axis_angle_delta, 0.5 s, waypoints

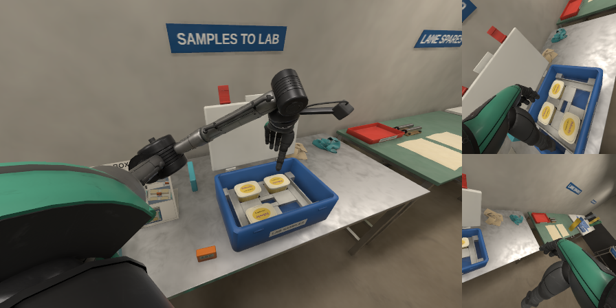R 546 -210 1502, 0 0 -100, 100 0 0, 96, tips 15 -12 123, 21 106 124, 4 106 125, -13 107 122, -28 104 102. L 464 147 1200, -7 -2 -100, -95 -31 7, 89, tips 15 6 125, 21 -98 126, 4 -99 126, -12 -100 122, -28 -98 106. Base. Head 35 35. Camera 77 51 1475, 66 47 -58, 57 -82 -1

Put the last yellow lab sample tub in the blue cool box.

right position: 0.0 0.0 0.0
left position: 0.0 0.0 0.0; gripper: 8.9; thumb: 0.0 -0.1 0.0; index: 0.0 0.0 0.0; middle: 0.0 0.0 0.0; ring: 0.0 0.0 0.0; little: 0.0 -0.1 0.0
base: -0.6 1.3 -2.0
